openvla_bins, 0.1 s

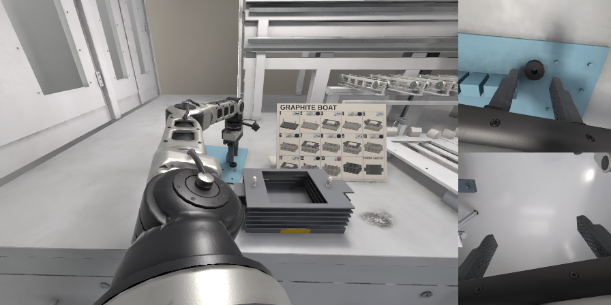R 243 491 -423, 0 88 47, -23 -46 86, 110. L 17 15 773, 0 89 46, -33 43 -84, 44. Base. Head 77 28. Camera 1260, 0 -88 -47

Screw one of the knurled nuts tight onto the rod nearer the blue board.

128 128 128 128 128 128 255 128 128 128 129 128 128 101 128 128 128 128 128
